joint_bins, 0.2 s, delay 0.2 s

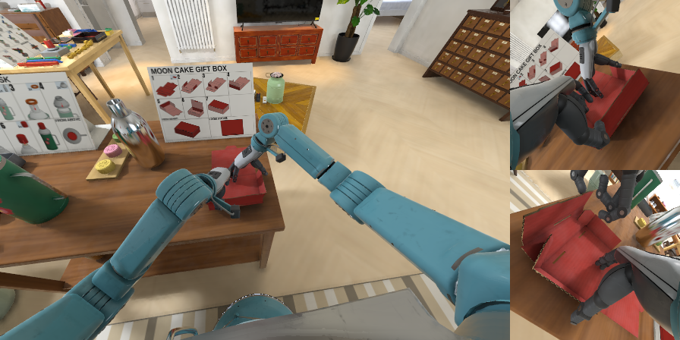R joints 59 10 -41 70 59 -85 -52, 554 -59 785, 0 -14 -99, 4 99 -14, 96, tips 16 -12 123, 21 106 124, 4 107 125. L joints 37 12 -47 124 6 -98 36, 454 31 843, 7 -2 -100, -95 30 -7, 28, tips 15 -18 106, 16 -77 108, 6 -44 74. Torso joints 237. Base. Camera 172 -13 1285, 63 -11 -77, -17 -99 0

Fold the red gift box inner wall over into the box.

128 128 128 128 128 128 128 255 128 128 128 128 128 128 128 128 128 140 130 123 115 132 133 138 78 128 128 128 128 128 128 128 128 128 128 128 128 128
